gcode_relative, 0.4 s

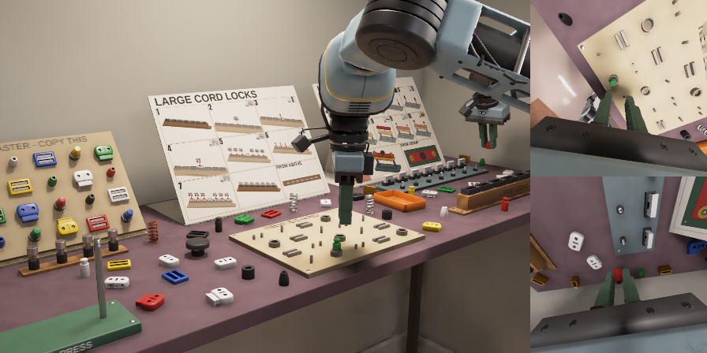R 614 -525 88, -1 -30 -95, 100 -3 0, 15. L 508 286 82, 1 0 -100, 66 -75 0, 24. Base. Camera -87 1073 397, 69 -68 -24, -70 -71 0

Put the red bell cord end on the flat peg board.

T1 G91 G1 X-3.1 Y89.9 Z1.1 A-0.1 B0.1 C14.5 S9.5
